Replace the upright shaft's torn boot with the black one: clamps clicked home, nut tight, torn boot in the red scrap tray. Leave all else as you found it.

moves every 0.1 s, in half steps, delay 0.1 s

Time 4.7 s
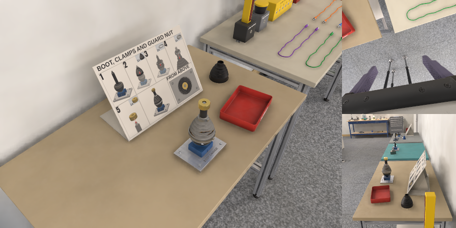C545 R674624501500600500570500571110e757598485

hold
B502502504
B507506513
B515512527
B523519541
B529525553
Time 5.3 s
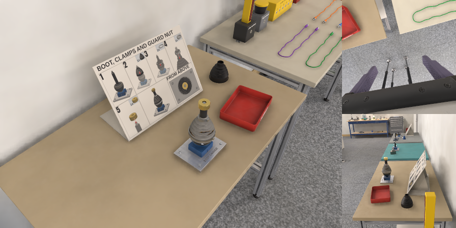C545 R662624497500600500566500575110e749598485

B533530563
B537533570
B539535574
B540536575
B539536574
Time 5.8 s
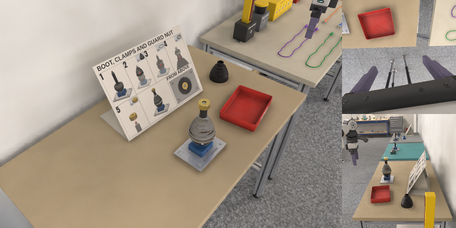C545 R608624469500600500546500589110e699598479

B537534571
B533530564
B529525555
B523520543
B516514531
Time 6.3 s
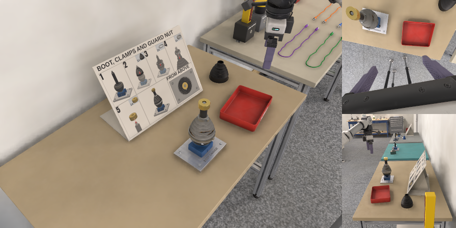C545 R565624430500600500525500597110e648598460

B509508517
hold
hold
hold
hold
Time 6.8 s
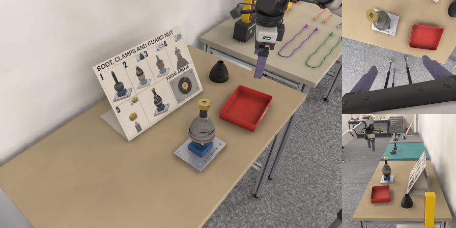C545 R558624423500600500521500598110e637598453

hold
hold
hold
R489500498500512500500
R476498495500524500500
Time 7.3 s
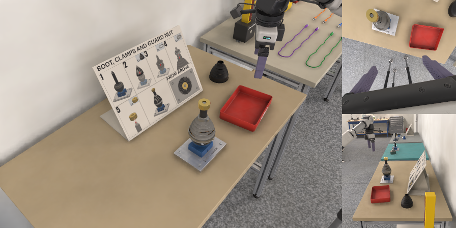C545 R558624422500600500521500598110e637598453

R470498493500534500500
R470498495500538500500
R474498496500538500500
R474496496500538500500
R476496495500538500500
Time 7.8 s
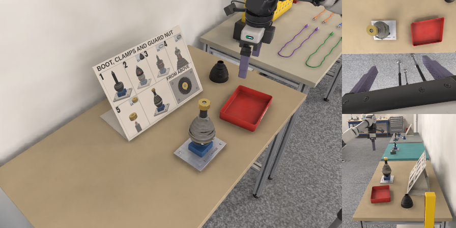C545 R551623421500600500550500586110e632594451

R476496495500538500500
R479498497500538502500
R479498497500538502500
R479498497500538500500
R479498497500538500500
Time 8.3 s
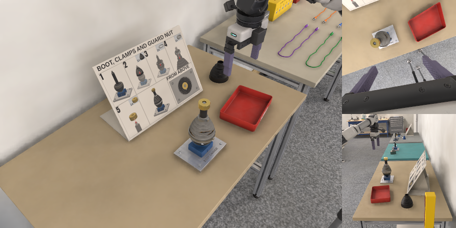C545 R545623420500600500577500564110e628589448

R481498496500538500500
R481500496500540500500e491480486
R481500496500540500500e488488491
R481500496500538500500e479510499
R481502496500538500500e478514501
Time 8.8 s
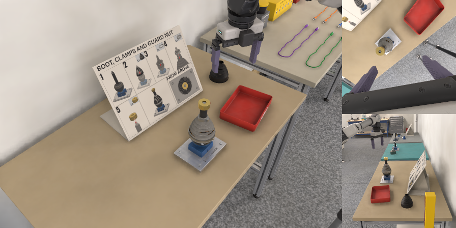C545 R540622419500600500594500533110e624585445

R481504496500538500500
R481502496500538502500
R481502496500538502500
R481504496500538500500
R481506496500538500500e477514499
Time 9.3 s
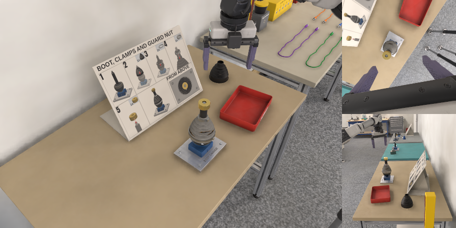C545 R535623418500600500600500499110e620586444

R483506496500538500500e478518501
R483508498500538500500
R481508496500538500500
R481508496500538500500
R483512496500538500500
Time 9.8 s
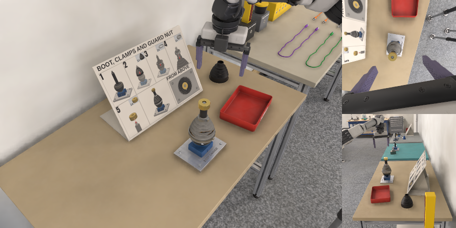C545 R530625417500600500594500465110e615587442

R483512496500538500500e485510497
R483514496500538500500e480522503
R483516496500538500500e484518502
R483518496500538500500
R485520497500538500500
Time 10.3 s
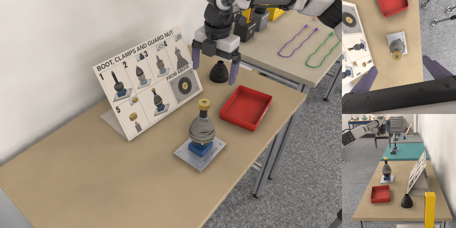C545 R525629416500600500576499435110e611589442

R487524497500538502500
R489530498500536502500
R494536499500530500500
R496538499500520500500
R498526499500510500500
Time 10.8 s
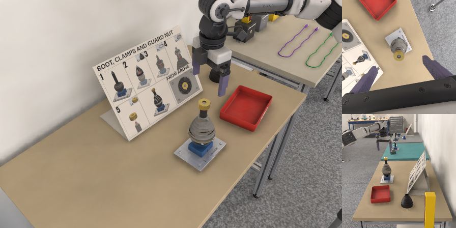C545 R523636415500600500552500415110e609590441

R500510500
hold
hold
R498514500500508500460
R498526500502518500460e496520507
R498530499502528500460e490534511
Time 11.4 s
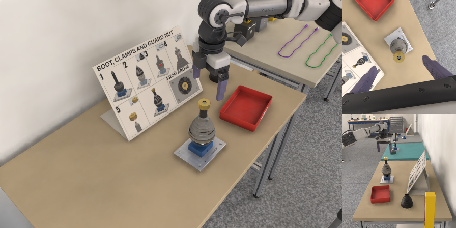C545 R523639415500600500548500412110e609591442

R495528497500532500460
R496528499500534500465
R498530500500532500500
R498538500500522500500
R498544500500512500500
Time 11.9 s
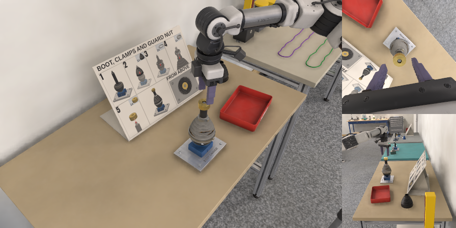C545 R522647415500600500523500403055e608597443

R500544498
R500536498
R500520502
hold
R500500500
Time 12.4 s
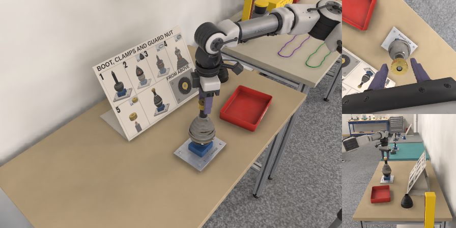C545 R522657415500600500517500402055e607600445

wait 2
R500500498
R499500496500500500460
R499500496500500500460
R500500498500500500460
hold
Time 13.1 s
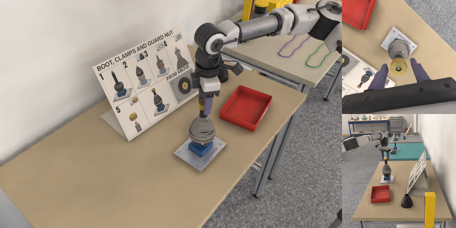C545 R521657414500600500517500402054e607600445

R500500500500500500460
R500500498500500500463
R500500498500496500500
R500498498500484500500
R500496498500466500500
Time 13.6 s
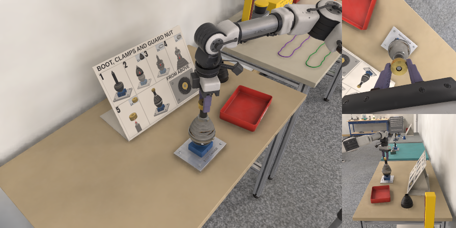C545 R521657415500600500519500402037e607600445

R500496498500432500500
R500496498500402500500
R500496498500388500500
R501496498500386500500
R501496498500388500500
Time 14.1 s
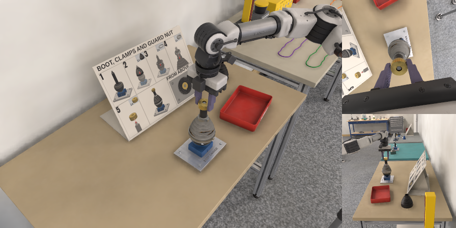C545 R521657415500600500579500439037e607604446

R501496498500388498500
R501496498500386498500
R501496498500386500500
R501496498500388500500
R501496498500388498500
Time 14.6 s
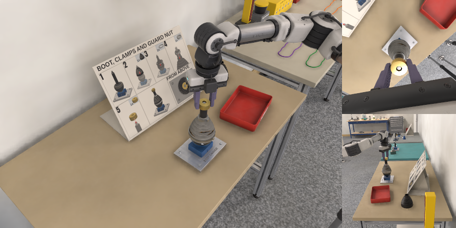C545 R521657415500600500594500534037e606609447

R503498497500388498500
R503498497500386500500
R503498497500386500500
R504498499500392498500
R504496499500416498500
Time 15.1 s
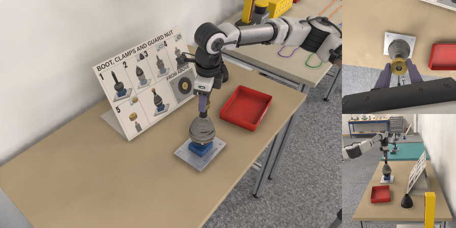C545 R521656415499600500523500597036e605613447

R504494499500446498500
R502494500500472500500
hold
hold
hold
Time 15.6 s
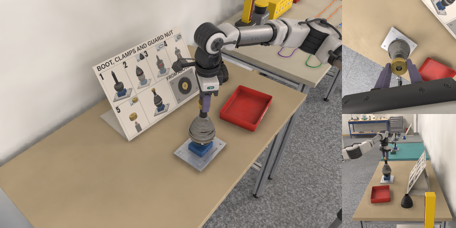C545 R521656415500600500488500599036e605614447

R504496499
R502500500500500500514
R502500500500500498510
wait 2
R502500500500500500500
hold
R500500500500502500500
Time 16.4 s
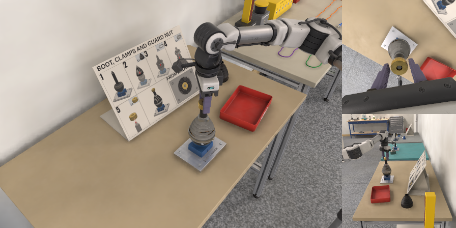C545 R521656414500600500488500599046e604614447

R500500500500516500500
R500500500500534500500
R500500502500568500500
R500500502500596500500
R500500500500610500500
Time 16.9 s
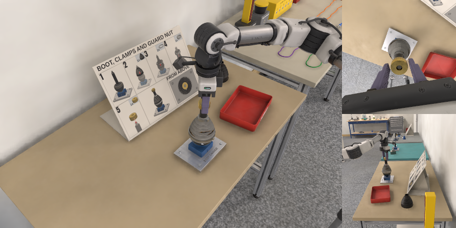C545 R521656414500600500514500599046e605613447

R500498500500614500500
R500498500500614500500
R500500500500614500500
R500500500500614500500
R498500500500614500500
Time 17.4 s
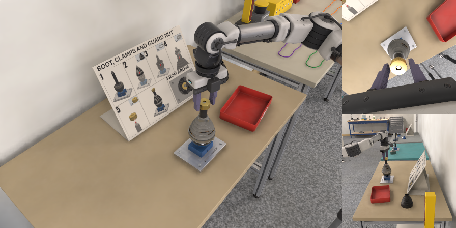C545 R521656414500600500591500541046e606609447

R498500500500614500500
R500500500500614500500
R500500500500614500500
R500500500500614500500
R500498500500614500500
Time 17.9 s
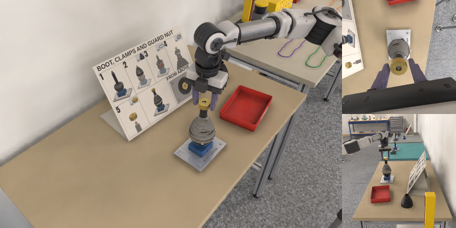C545 R521656414500600500582500443046e606604446

R500498500500614500500e503484497
R500500500500614500500
R500500500502614500500
R500500500502614500500
R500500498500614500500e502498500
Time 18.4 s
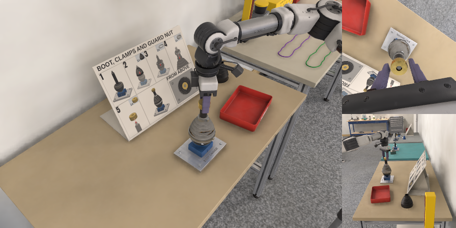C545 R521656415500600500494500400046e607599444

R500500500500614502500e500506502
R500500500500614500500
R500500500500614500500e500500500
R500500498500614500500e499506502
R500500500500614500500
